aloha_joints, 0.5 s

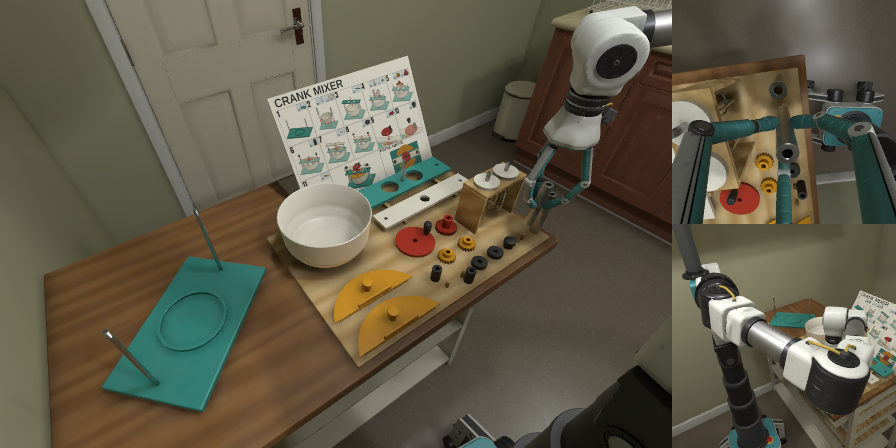R joints 80 69 -95 121 -101 79 82, 372 -255 123, 0 0 -100, -88 48 0, 14, tips 0 -13 198, 12 7 199, -12 7 199. Torso joints 492. Base. Camera 25 327 616, 67 -26 -70, -40 -91 -5
[1.398, 1.198, -1.666, 2.106, -1.769, 1.383, 1.432, 0.08, 0.000, -0.013, 0.198, 0.012, 0.007, 0.199, -0.012, 0.007, 0.199, 0.492, 0.000, 0.000, 0.000]

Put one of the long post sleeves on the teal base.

[1.436, 1.211, -1.630, 2.125, -1.718, 1.441, 1.427, 0.00, 0.000, -0.004, 0.195, -0.002, -0.002, 0.194, 0.001, 0.000, 0.194, 0.492, 0.000, 0.000, 0.000]
